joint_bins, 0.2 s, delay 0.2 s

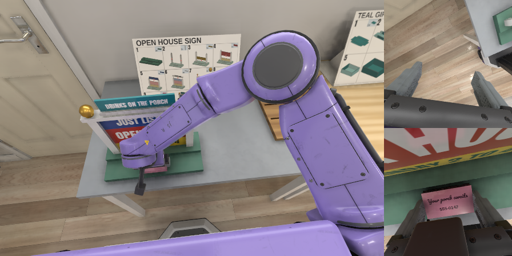R joints 120 -13 56 102 84 59 -90, 373 103 799, 24 0 -97, 1 -100 0, 88. L joints 123 70 83 72 -17 -159 -146, 476 530 1102, 0 0 -100, -60 -80 0, 94. Torso joints 679. Base. Head -6 56. Camera 121 -7 1382, 56 -6 -83, -10 -99 0

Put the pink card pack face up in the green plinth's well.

128 128 128 128 128 128 128 212 128 128 128 128 128 128 128 255 128 128 128 128 128 128
